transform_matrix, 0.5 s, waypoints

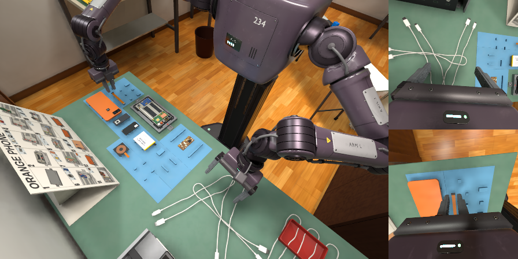R 435 -448 44, 1 0 -100, -100 -1 -1, 19. L 451 223 126, 40 -15 -91, -3 -99 15, 110. Base. Camera 676 269 719, -43 -35 -83, -69 72 6
right matrix: 0.010 -1.000 0.006 0.435 -1.000 -0.010 0.001 -0.448 -0.001 -0.006 -1.000 0.044; gripper: 0.019
left matrix: 0.918 -0.030 0.395 0.451 0.033 -0.988 -0.152 0.223 0.395 0.152 -0.906 0.126; gripper: 0.110
base: 0.000 0.000 0.000

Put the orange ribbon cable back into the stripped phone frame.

right matrix: 0.010 -1.000 0.006 0.434 -1.000 -0.010 0.001 -0.446 -0.001 -0.006 -1.000 0.024
left matrix: 0.918 -0.030 0.395 0.451 0.034 -0.988 -0.152 0.223 0.395 0.153 -0.906 0.126
